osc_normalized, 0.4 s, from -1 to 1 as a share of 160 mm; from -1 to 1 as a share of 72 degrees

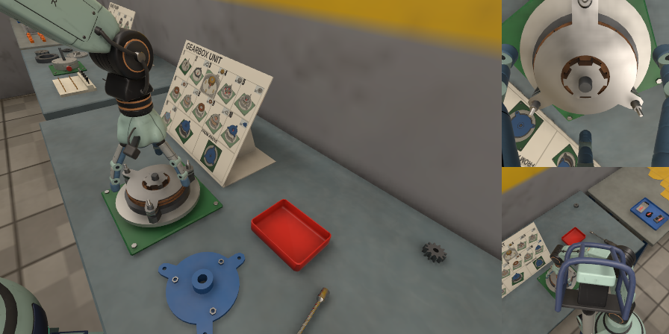R 300 202 95, 0 0 -100, -76 66 0, 142, tips 0 -82 147, 71 41 147, -71 41 147. Base. Camera 350 -281 465, 28 73 -62, 94 -33 3

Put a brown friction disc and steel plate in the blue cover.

[-0.007, 0.002, -0.177, 0.000, 0.000, 0.000, -1.00, 0.000, 0.000, 0.000, 0.000, 0.000, 0.000, 0.000, 0.000, 0.000, 0.000, 0.000, 0.000]
